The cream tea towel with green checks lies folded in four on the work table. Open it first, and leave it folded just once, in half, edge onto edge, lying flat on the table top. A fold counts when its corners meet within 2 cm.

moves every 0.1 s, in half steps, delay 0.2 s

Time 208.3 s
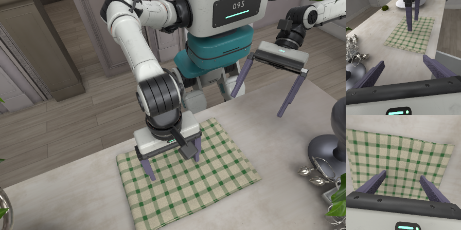C550 R488629313500600501408500462110e462555383 L546619354450561439422500563128e644583435

hold
L500500500
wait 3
R500502500
R500506500
R500510500
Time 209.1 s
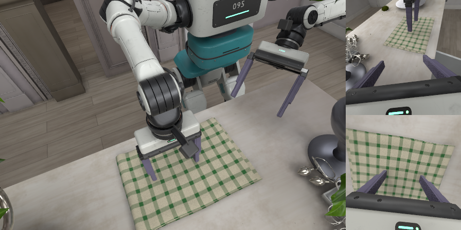C550 R487629313500600500408500461109e461555384 L546618354450561439422500563128e644583435

R500510500
R500508500
R500508498
R500510500
R500508500
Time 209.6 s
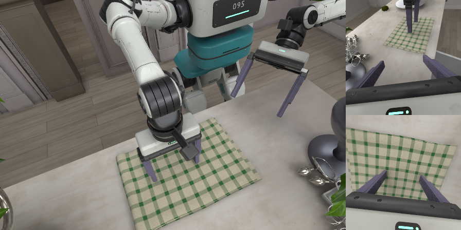C550 R488632313500600500408500461109e461556383 L546618354450561439422500563128e644583435

R498508500
R500508500
R500510500
R500512500
R500502500
